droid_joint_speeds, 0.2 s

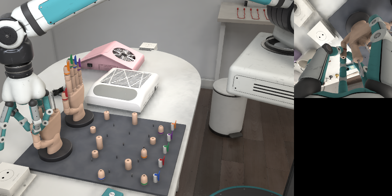R joints -44 64 50 3 67 -153, 571 507 145, -4 3 -100, -96 -27 3, 11, tips 0 -13 145, 90 -29 145, 9 12 146, -8 11 147, -90 -29 145. Torso joints 683. Camera -13 907 598, 44 -74 -50, -86 -51 -1

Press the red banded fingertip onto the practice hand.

[0.00, -0.02, 0.02, 0.00, -0.01, 0.00, 0.92, 0.000, -0.020, 0.010, 0.000, 0.000, 0.000, 0.013, 0.018, 0.011, -0.018, 0.016, 0.011, 0.000, 0.000, 0.000, 0.000]
